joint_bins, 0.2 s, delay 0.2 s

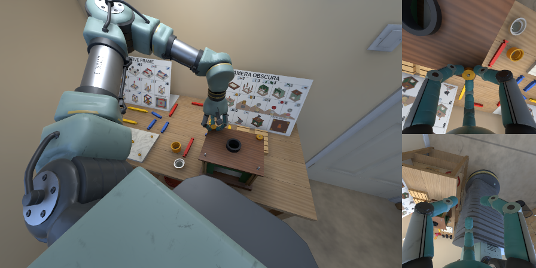R joints 4 124 -8 108 -68 89 -19, 336 -428 322, 0 29 -96, -100 0 0, 49, tips 0 -33 147, 28 16 147, -28 16 146. L joints 119 43 -126 117 -100 80 -159, 439 225 180, 0 0 -100, -93 37 0, 22, tips 0 19 147, 17 -10 146, -17 -9 147. Torso joints 330. Base. Head 35 50. Camera 88 43 600, 52 37 -77, 57 -82 0

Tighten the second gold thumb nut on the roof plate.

128 128 128 128 128 128 128 89 128 128 128 128 128 128 128 128 128 128 128 128 128 128 128 128 57 128 129 128 128 128 128 127 128 128 128 128 128 128 128 128
